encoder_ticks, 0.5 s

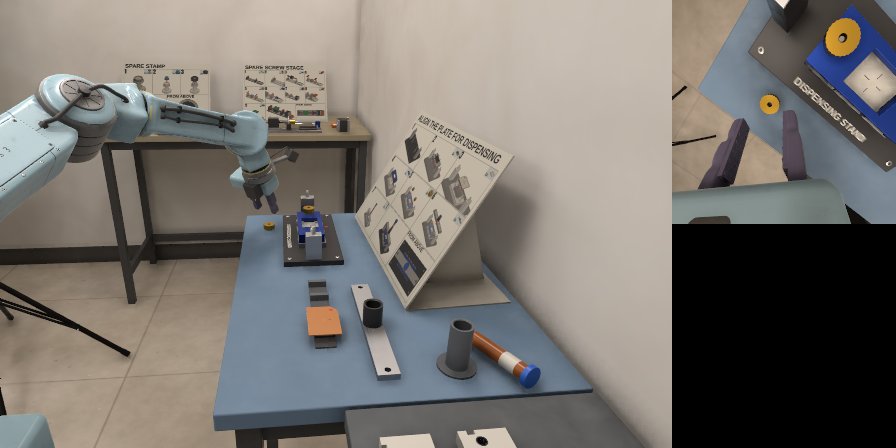R joints 8 71 -51 54 40 59 150, 735 -349 64, 31 -24 -92, -61 -79 0, 38. Torso joints 543. Camera -252 -386 436, 92 -10 -39, -10 -99 2
2137,2861,1462,2659,2507,2723,3758,38,543

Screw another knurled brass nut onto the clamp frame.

2140,2875,1473,2655,2510,2721,3754,38,544
